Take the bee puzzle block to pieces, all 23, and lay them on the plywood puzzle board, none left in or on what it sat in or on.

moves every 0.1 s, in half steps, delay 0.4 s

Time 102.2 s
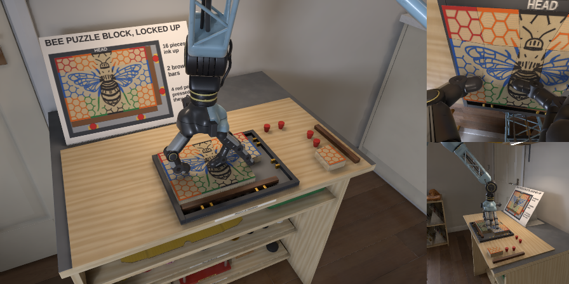C538 R489634399495599486591511540050t500462660i530630651m500535662r470624657e508481331

hold
Ri500492508
Ri500492507
R502508498i500492508
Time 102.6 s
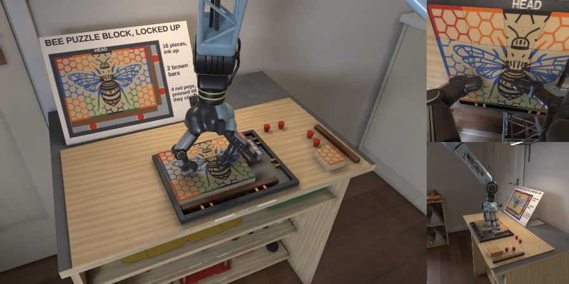C538 R493634401495599486591511540050t500462660i530630652m500535662r470624657e509480333

R502510498
R500516496i500492507
R506516500
R516514504i500489510
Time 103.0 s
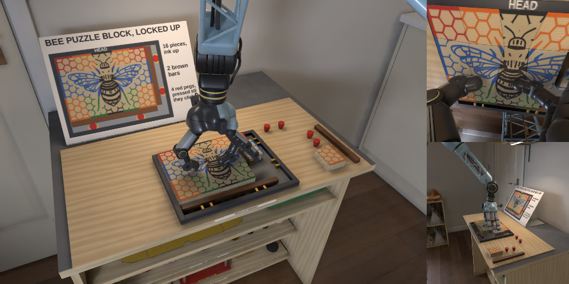C538 R494633401495599487591510540050t500462660i530627654m500535662r470624657e510480333

R520514506i500487511
Ri500486512
Rm500502501
Ri500486512m500501500
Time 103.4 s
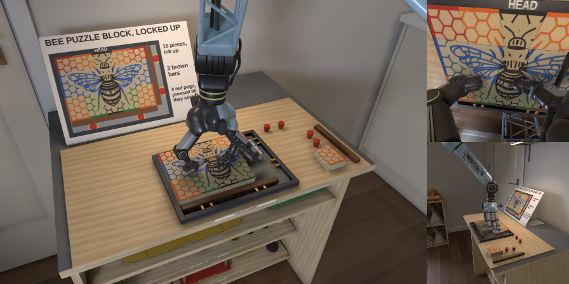C538 R494634401496599487591509540050t500462660i530628653m500535662r470624657e509480333

Ri500485512
R504514498
R508514500i500485512
R512514502i500485512
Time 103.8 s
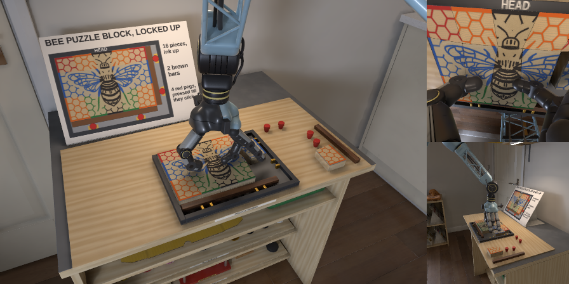C538 R496634402496599488591508540050t500462660i530627655m500535662r470624657e510480333

R512506502i500485512
R512494502
R514480506i500487510e530484524
R524468512494500510500
R554476532502500504500
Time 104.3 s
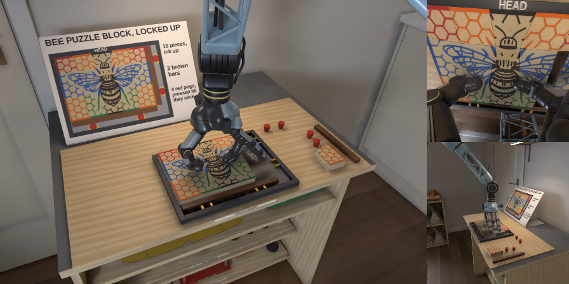C538 R497633402497599488591508540051t500462660i530624657m500536662r470624657e510480333

R584490552510500498500i500504497
R600502564516498492500i500511491
R596504562516498492500i500512490
R580502552514498492500i500509493
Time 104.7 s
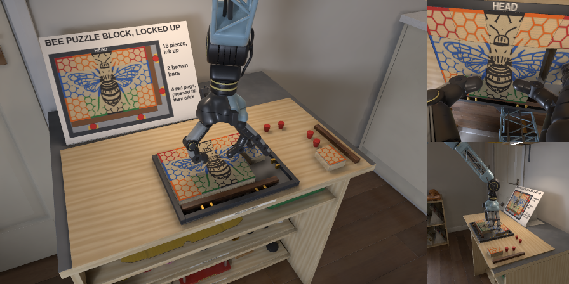C538 R500629404494599486591511540051t500462660i530612667m500536662r470624657e513477334

R564504542512498494500
R534502524
hold
R500500500502500498500
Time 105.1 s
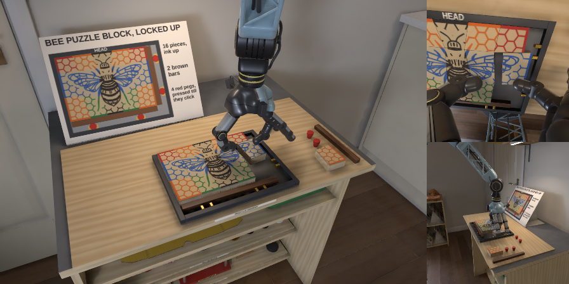C538 R519629416498600496591503542051t500462660i530622659m500536662r470624657e518476339

hold
hold
R496518500
R494534502
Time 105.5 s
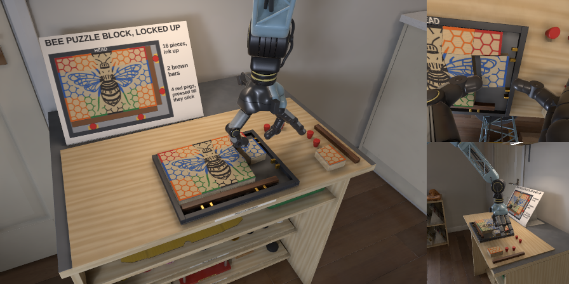C538 R525629421500600500590500543051t500462660i530625657m500536662r470624657e520476342

R494536502
R498522500
R500510498
hold
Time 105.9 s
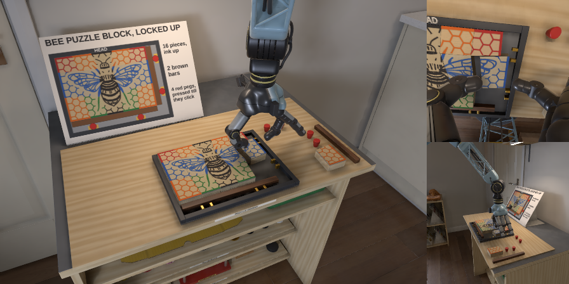C538 R525631421501600501590499543051t500462660i530625657m500536662r470624657e519476342

hold
hold
Rm500496498
Rm500495498
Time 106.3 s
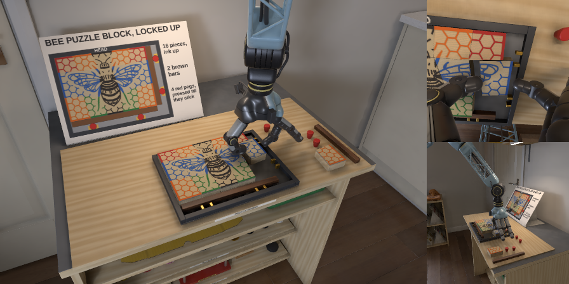C538 R524635421501600501590499543050t500463659i530625657m500536662r470624657e518480344

Rm500495499
Rm500495500
Rm500495500
Rm500495500
Rm500495500
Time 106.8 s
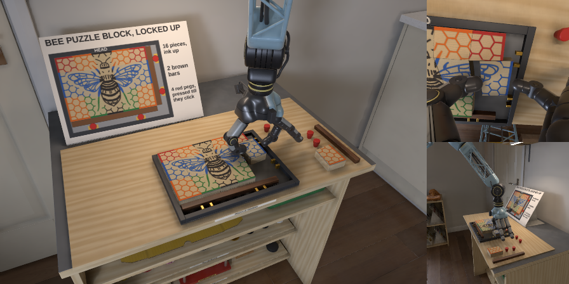C538 R524635421501600501590499543048t500462659i530625657m500533660r470624657e519480344

Rt500503499m500496498
Rt500509497i500496503m500488494r500495504
Rt500515494i500493506m500479489r500493506
Rt500517493i500492506m500476487r500492506
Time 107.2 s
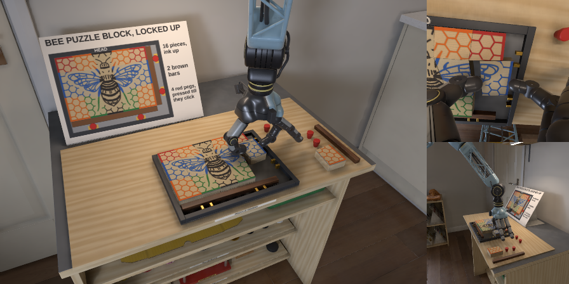C538 R524635421501600501590499543042t500462659i530625657m500527661r470624657e519479344

Ri500492506r500492506
Ri500492506r500492506
Ri500492505r500492505
Ri500492505r500492505
R500500500i500492505r500492505
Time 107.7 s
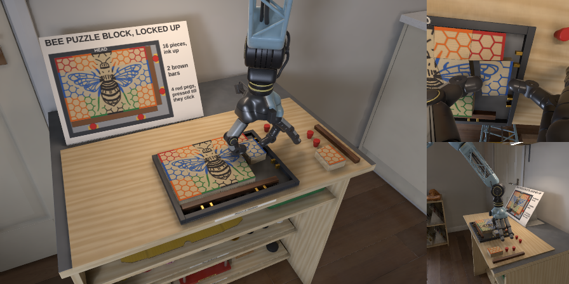C538 R524635421501600501590499543042t500462659i530617663m500528660r470617663e519479344

R500488500i500492505r500492505e494498490
R502474500i500492505r500492505
R502460500i500492504r500492504
R506452500500498500500
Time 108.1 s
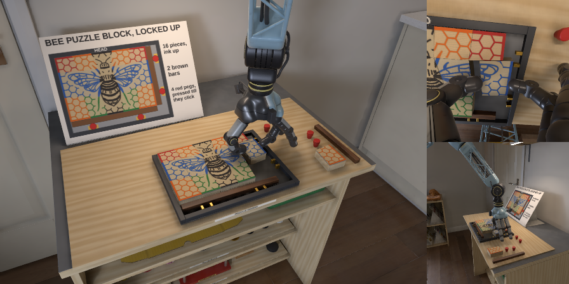C538 R524635421501600501590499543042t500462659i530608669m500528660r470607669e519479344

R508450506500490500500
R518452518500478500500i500497501r500498501
R544468544500452498500
R566486568500426498500
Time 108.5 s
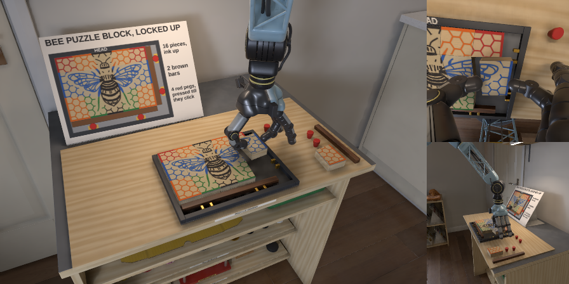C538 R525630421501600501590499543042t500462659i530598675m500527660r470598675e519477342

R580496580500412498500
R582498584502410500500
R582498582502410500500e586506570
R586500584502410500500e588512568
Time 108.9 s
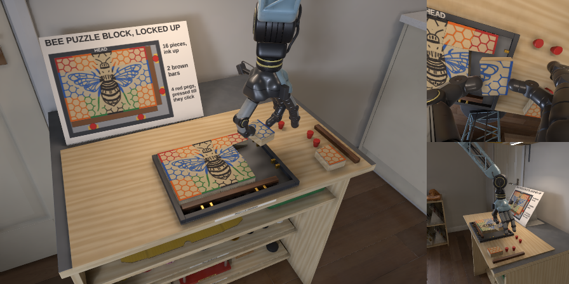C538 R530622426501600501578498563042t500462659i530595676m500527660r470595676e524472342

R584500582502410500500e590514566
R580502580502412500500
R570514568502422502500
R556532554502436502500
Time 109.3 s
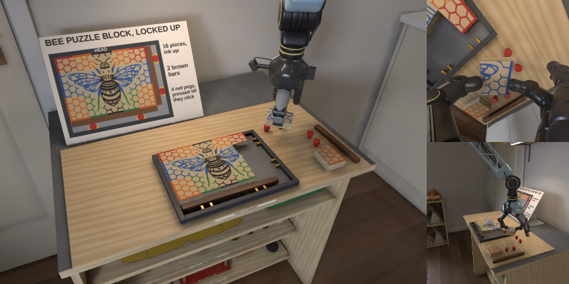C538 R546622443501600502525498597042t500462659i530594676m500527660r470595676e541472357

R532548532502462500500
R510556514502486500500
R498554502
R500542500
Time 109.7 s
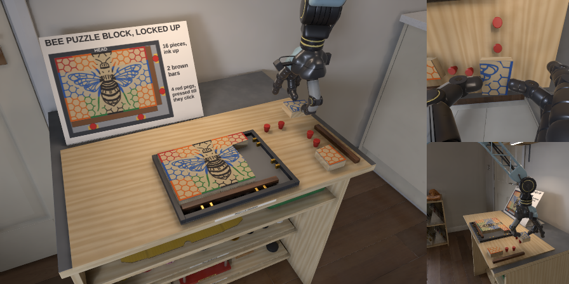C538 R562624459499600503467497594042t500462659i530594676m500527660r470595676e558476370

R502522498
hold
hold
hold
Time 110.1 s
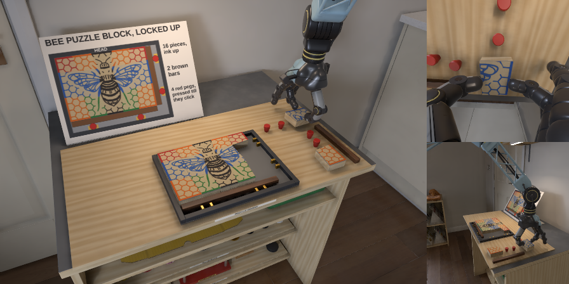C538 R564634462498600503457497590042t500462659i530594676m500527660r470595676e563484377

R500502500t500513495m500481491
R498504500t500505499m500493498
Rt500500501m500500501
R500500498t500499500m500501500
R502482498t500499501
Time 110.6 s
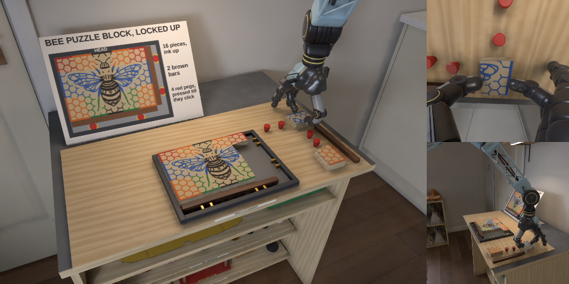C538 R564636462498600503457496590042t500462659i530594676m500527660r470595676e563485378

R498464496t500499502m500502499
R476456486t500496506i500507497m500505500r500507497
R450462474t500498503i500518490m500507501r500517491
R422478460t500500501i500520489r500517490
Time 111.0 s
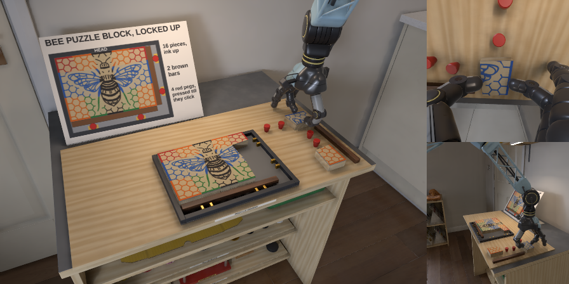C538 R564636461498600503457496590043t500462659i530594676m500528661r470595676e563485378

R408488454498498498500t500502498i500518488r500515490
R404498446t500502497i500513490r500513490e436490464
R404498446t500502496i500509492r500511491
R406502448498500500500i500506495r500508493
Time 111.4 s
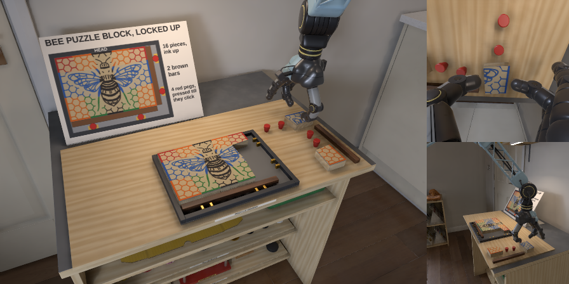C538 R558628458498600504457496590051t500459664i530606671m500533661r470606671e561479373

R406504452
R406506450496500500500i500502499
R410504448
R424516456
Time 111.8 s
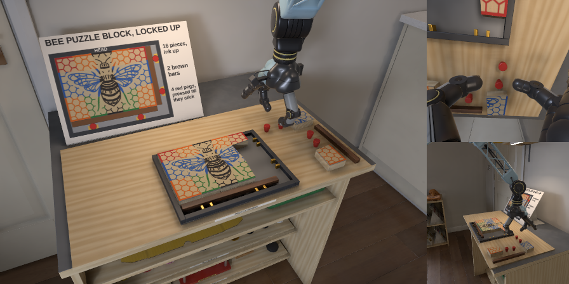C538 R539628447499600503457497590050t500462660i530622659m500535661r470621660e550476366

R444534468
R470540482
R492532494500500500500
R502516500
